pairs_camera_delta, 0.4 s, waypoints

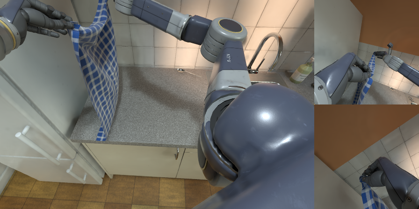R -193 -455 631, -79 -26 56, 54 -72 43, 0, tips 16 40 125, 22 53 127, 2 47 126, -12 47 122, -28 49 109. L -219 -198 387, 55 -16 82, 55 81 -21, 0, tips 14 -40 125, 21 -52 126, 5 -52 126, -12 -47 122, -27 -49 109. Camera 763, 0 -63 -77

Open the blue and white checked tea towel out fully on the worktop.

R: position x=+80 y=+41 z=+52 rotation rx=-3.7 ry=+11.7 rz=-6.0 thumb thumb_x=+4 thumb_y=+38 thumb_z=-21 index index_x=-3 index_y=-23 index_z=-10 middle middle_x=+3 middle_y=-10 middle_z=-6 ring ring_x=+0 ring_y=+0 ring_z=+0 little little_x=+0 little_y=+1 little_z=+0 | L: position x=+85 y=+45 z=+55 rotation rx=-1.7 ry=-2.7 rz=+12.6 thumb thumb_x=+5 thumb_y=-38 thumb_z=-20 index index_x=-2 index_y=+21 index_z=-10 middle middle_x=+0 middle_y=+12 middle_z=-7 ring ring_x=+0 ring_y=-1 ring_z=+0 little little_x=+0 little_y=+0 little_z=+0
